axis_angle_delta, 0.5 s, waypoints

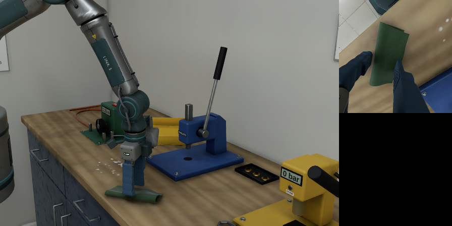R 466 -345 913, 7 6 -100, 80 59 9, 56. Camera -44 -1303 1439, 52 81 -27, 84 -54 0

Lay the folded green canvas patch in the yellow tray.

position: -1.6 -0.7 0.7; rotation: 0.43 0.66 0.62 0.2; gripper: 4.7
